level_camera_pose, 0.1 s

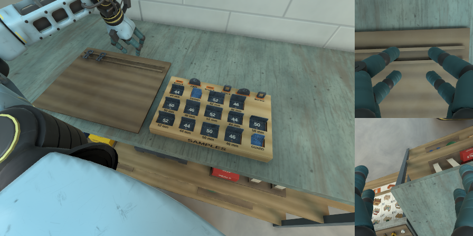R 465 278 -62, 0 100 0, -81 0 59, 112, tips 19 -66 131, 19 66 131, -19 66 131, -19 -66 131. L -165 367 561, 12 93 35, 95 -1 -32, 35, tips 19 25 131, 19 -26 131, -19 -26 131, -19 26 131. Base. Head 36 56. Camera 464, 0 83 56, 100 0 0
R616570234500600500419500559112t500500500i500500500m500500500r500500500 L459592390512593535595499468035t500500500i500500500m500500500r500500500 B500500500 E500500

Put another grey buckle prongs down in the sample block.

L443592397510595528594500467035
